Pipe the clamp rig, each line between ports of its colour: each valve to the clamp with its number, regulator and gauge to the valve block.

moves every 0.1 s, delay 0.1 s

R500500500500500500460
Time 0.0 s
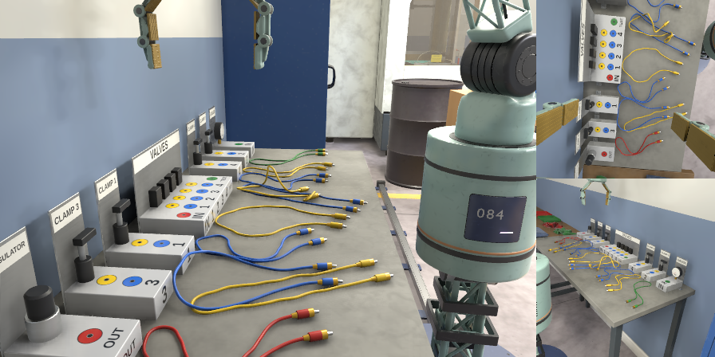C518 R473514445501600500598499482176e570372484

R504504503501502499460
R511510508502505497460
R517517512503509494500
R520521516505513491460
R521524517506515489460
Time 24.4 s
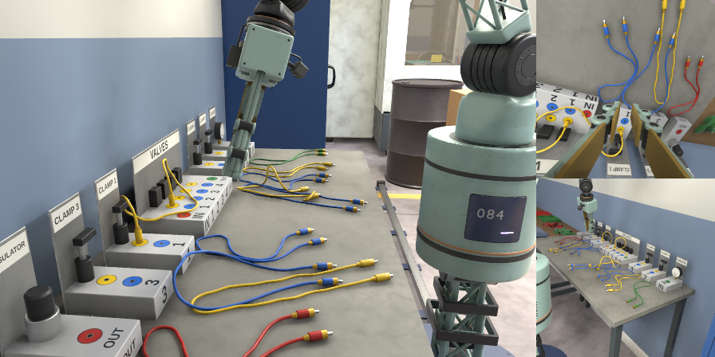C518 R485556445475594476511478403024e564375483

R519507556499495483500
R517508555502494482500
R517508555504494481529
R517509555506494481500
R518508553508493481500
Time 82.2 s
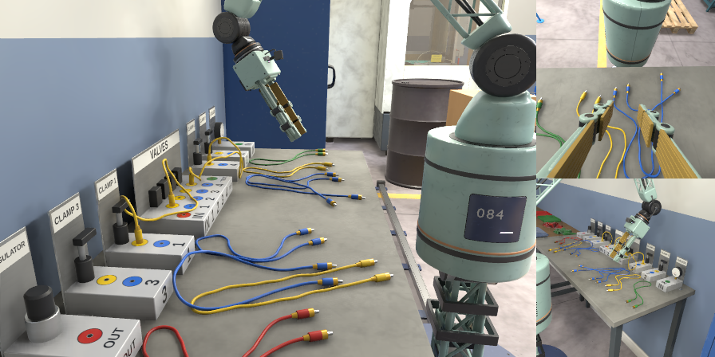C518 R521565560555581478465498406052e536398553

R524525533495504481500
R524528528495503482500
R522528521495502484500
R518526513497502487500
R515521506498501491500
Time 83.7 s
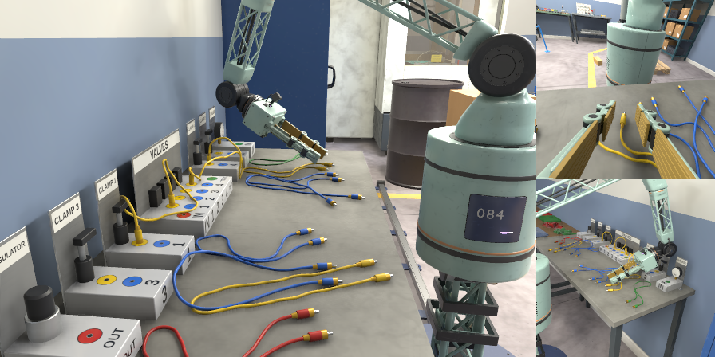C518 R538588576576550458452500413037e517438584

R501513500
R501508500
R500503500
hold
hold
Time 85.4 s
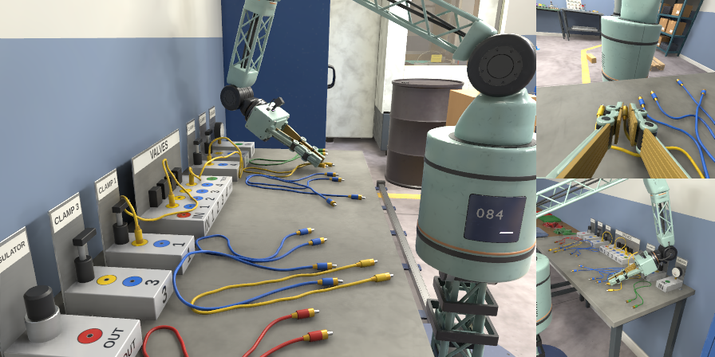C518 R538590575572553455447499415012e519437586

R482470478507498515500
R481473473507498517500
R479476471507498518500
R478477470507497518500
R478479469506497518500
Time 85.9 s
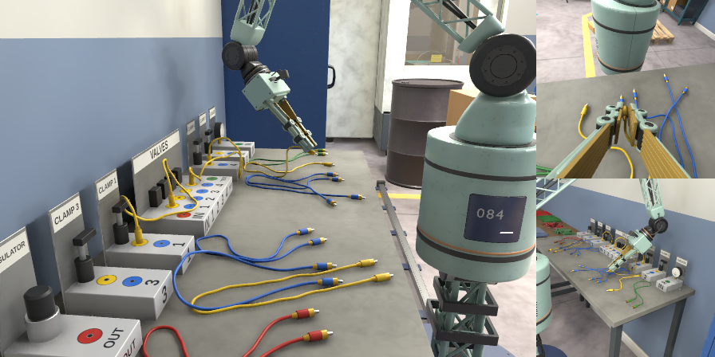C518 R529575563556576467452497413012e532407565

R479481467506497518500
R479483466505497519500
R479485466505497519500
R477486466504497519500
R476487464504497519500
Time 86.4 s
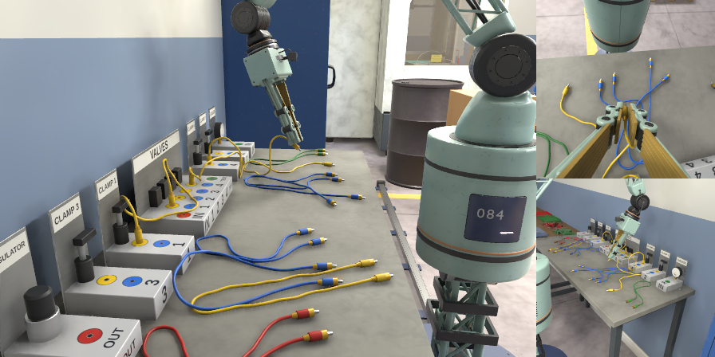C518 R517566546531593481460495409012e549385542

R475490463504496519500
R474493463504496520500
R472496461503496520500
R470498458503495519500
R468501456503495519500
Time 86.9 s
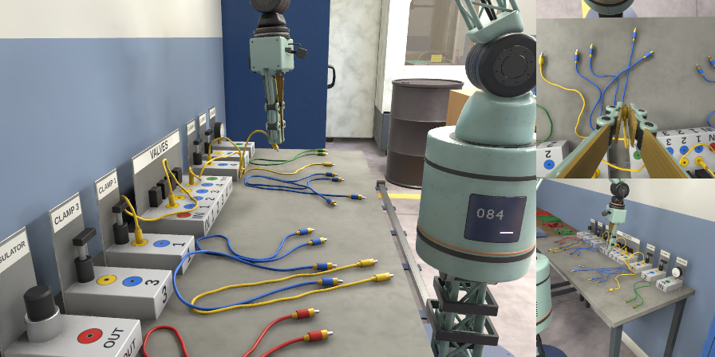C518 R504561527501600491469492405012e562374524

R468503455503495519500
R468505457503494518500
R468505459503494517500
R466508460503495515500
R463508459503496514500
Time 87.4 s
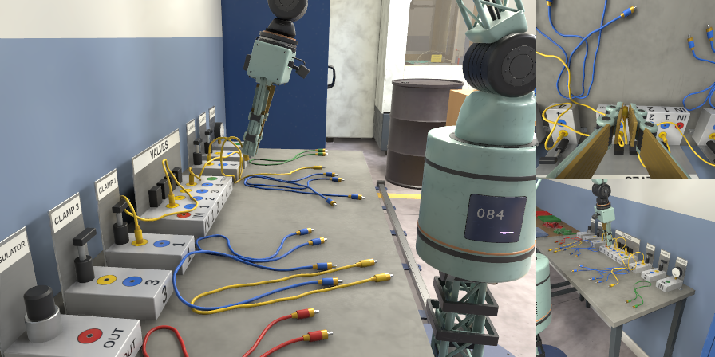C518 R488564505471596498481492402012e560374508

R460514461504496514500
R456522468504497514500
R457523478502498512500
R458521489501499508500
R463516497
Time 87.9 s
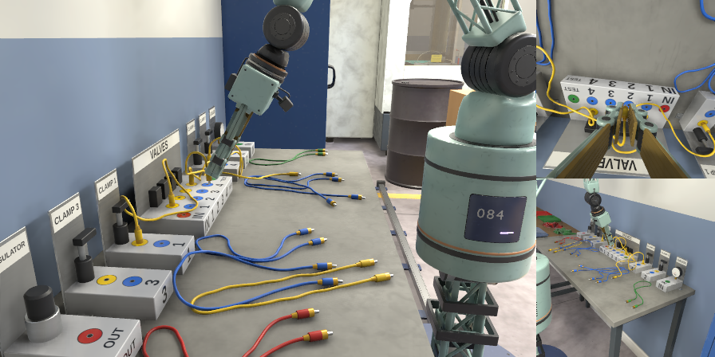C518 R468572489451587503487496401012e545385492

R469512501
R477508503
R485505503
R491503502
hold
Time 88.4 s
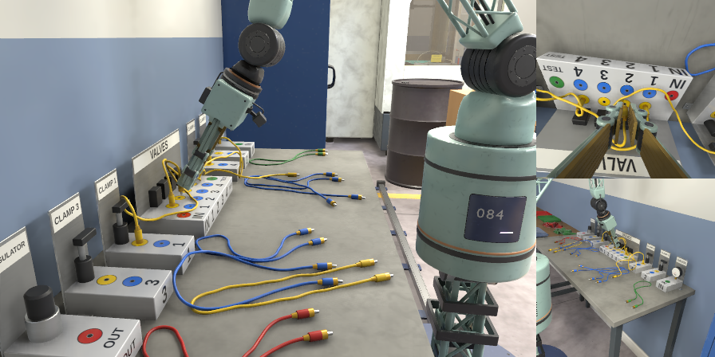C518 R453577488449586502487495401012e535393492

hold
hold
hold
hold
hold
R499502500502500500500
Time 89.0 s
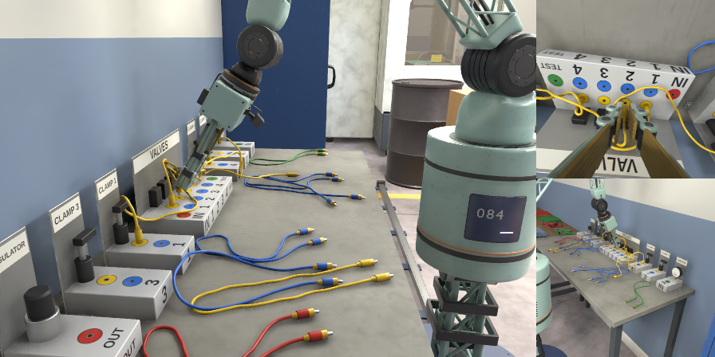C518 R452577489448586502488495401012e535394492

R498505500503500499500
R499507500503500499500
R499506500
R500505500
R500506500
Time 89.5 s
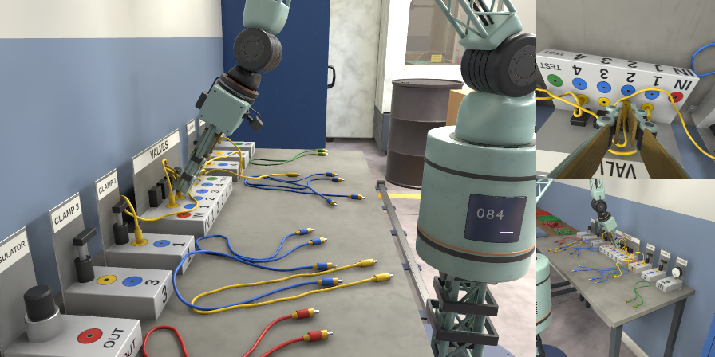C518 R452579489449586505488498401012e533395491

R500507500
R499509500
R499511501
hold
R500507500
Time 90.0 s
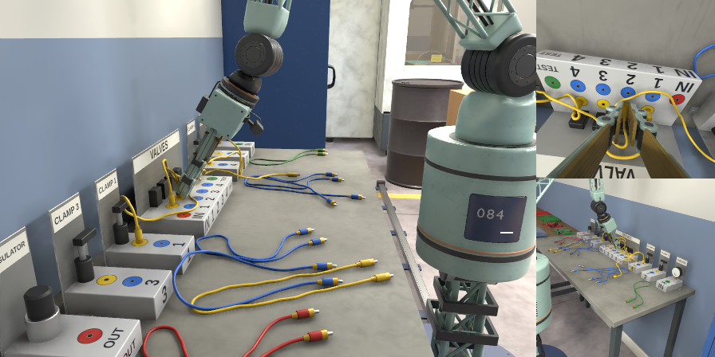C518 R452581489448585505488498401012e531397490

hold
hold
R500507500500500499500
R500506500500500499514
R500504500500500498512
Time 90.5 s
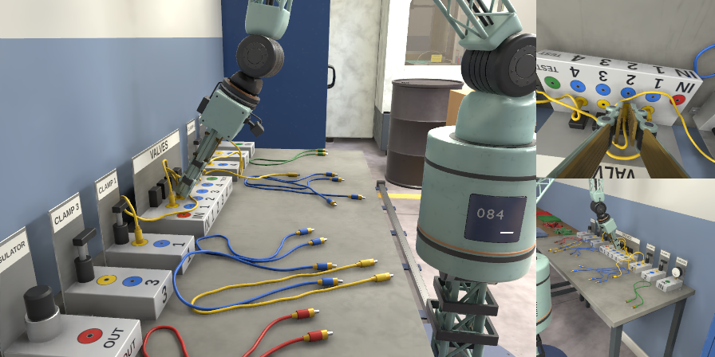C518 R452582489447585505488498401011e531397490

R500503500
hold
hold
R500502500
hold
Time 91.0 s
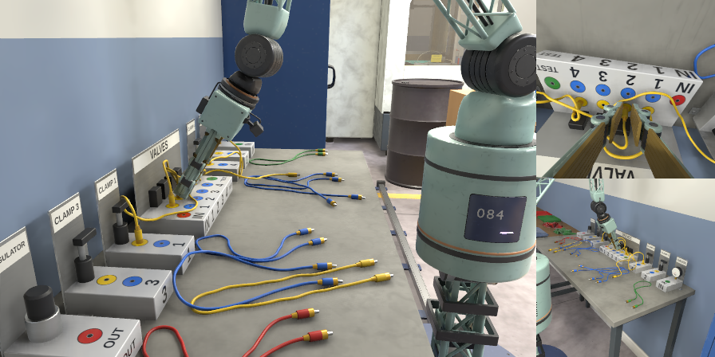C518 R452582489448585505487499401023e531397490

hold
hold
hold
R507492500
R515480499
R525465497499499499500
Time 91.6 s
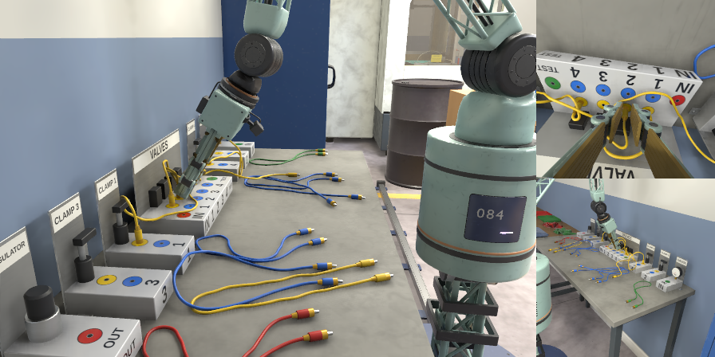C518 R453581489449586505487499401024e532396490

R532459494498498497500
R538461494496495493500
R543467495495493490500
R544477503495494487500
R545483510496495486500
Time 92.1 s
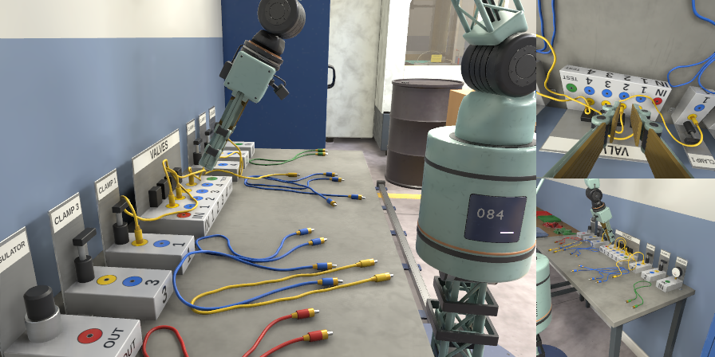C518 R470563486455589499493495400024e554379495

R540491525497496484500
R535497539497498482500
R527503549498500481500
R521505553499501480500
R518506555500501479500
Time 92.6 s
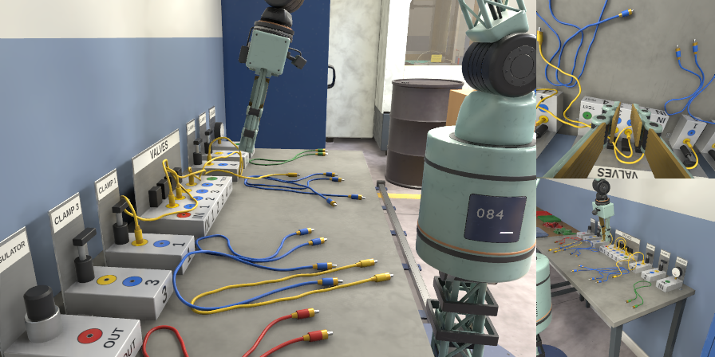C518 R489558500479597491497490401024e565372509

R516506557501501479529
R514508556502500479500
R513509554503499479500
R512511551504499479500
R514513548504499479500
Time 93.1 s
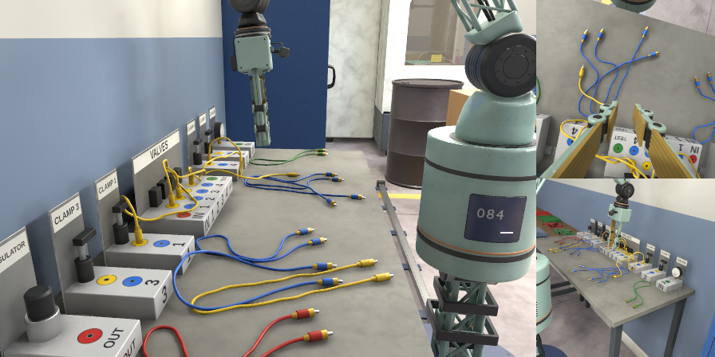C518 R497561528513599490493490401040e553380525

R514516545504498479500
R514519542504497479500
R514522537504497479500
R515524533504497480500
R515525525504496481500
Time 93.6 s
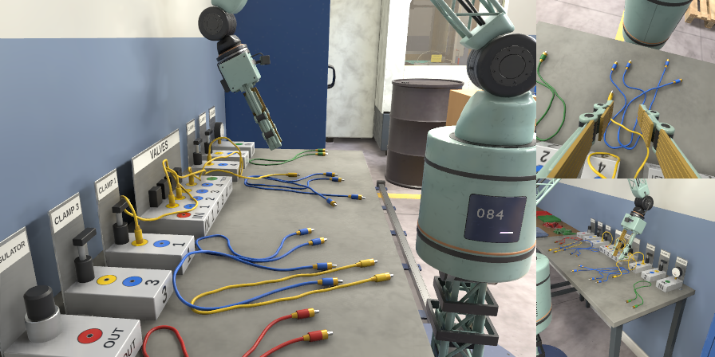C518 R505570550546589493494495400053e532397538

R515525516503496483500
R513523509503496486500
R510519505502496489500
R507513501502497493500
R505510500501499496500
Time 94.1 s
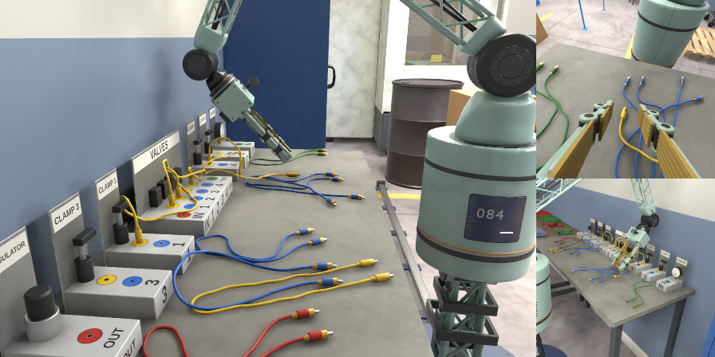C518 R512581558568573498498499400053e514418543

R504506500
hold
hold
hold
R501509501500506500473
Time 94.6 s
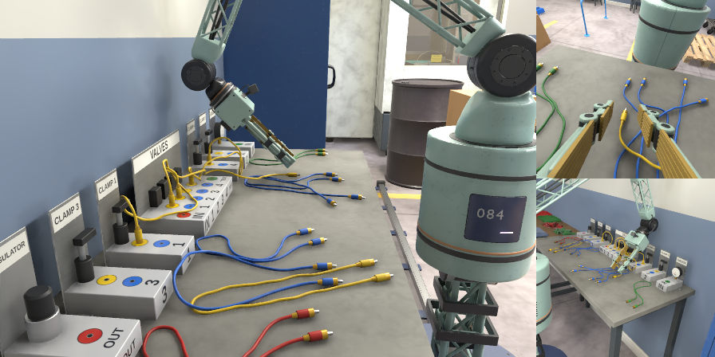C518 R513584558571570499499499400053e511421543

R503518502500512500500
R503522504500512500500
R503518502500508500500
R501512500
R501508500
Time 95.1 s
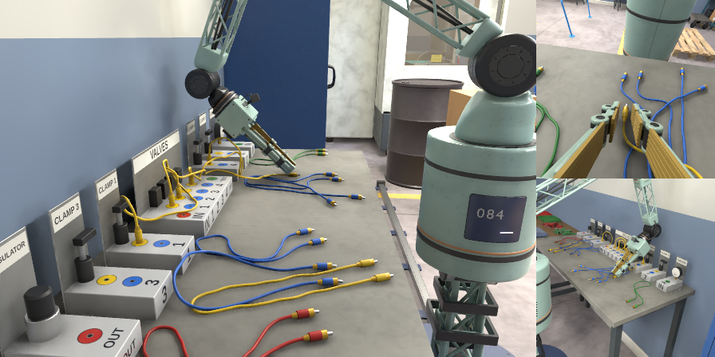C518 R514592559571570489485500401026e509428550

hold
hold
hold
R500501500500500501474
hold
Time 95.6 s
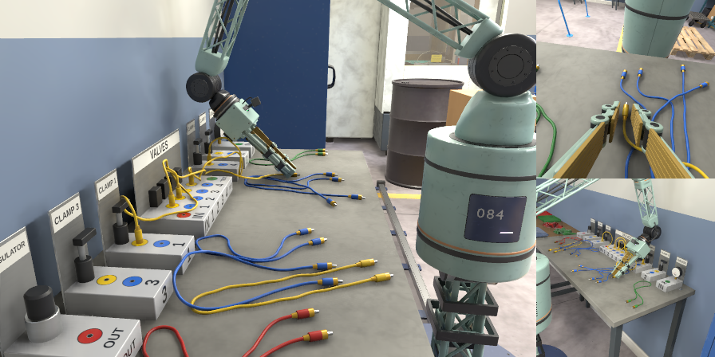C518 R515593558570570489485500401026e508429551

hold
R500500500
hold
hold
hold
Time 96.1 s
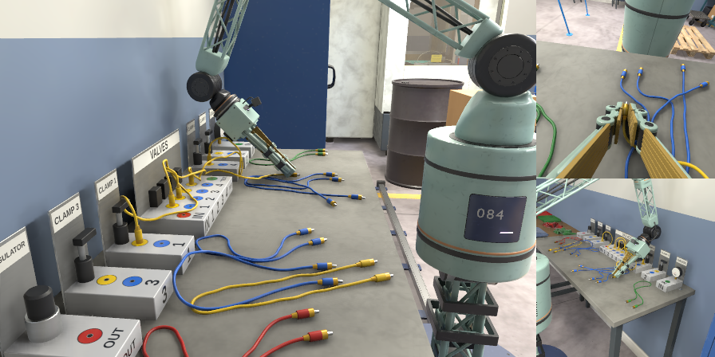C518 R515594558570571489485500401012e509428551

hold
R499489501500500502500
R499478502501499506500
R499471503503498512500
R498471503504497516500
R497472504505496518500
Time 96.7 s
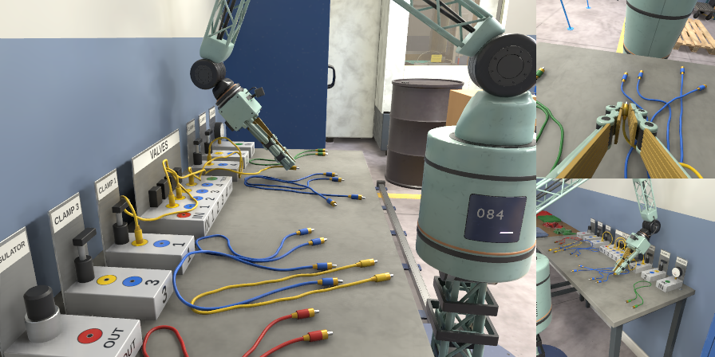C518 R514587559564577491486500401012e516418549

R496472505505496519500
R496474507505497519500
R495475508504498519500
R494477510504498519500
R493478511504498518500
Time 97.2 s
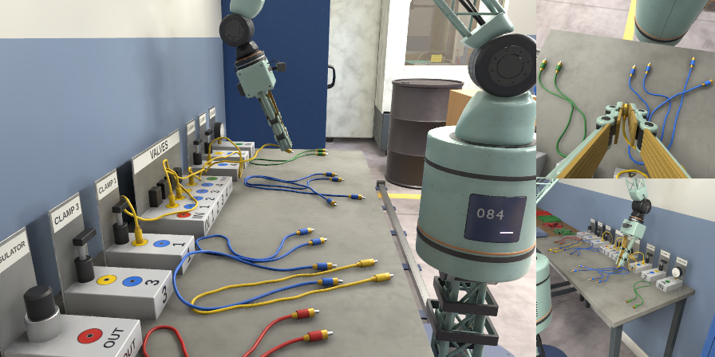C518 R512573562535594501491505401012e540391542

R492481512504498519500
R491484513504498519500
R490486515504498519500
R488488516504499519500
R487490518503499520500
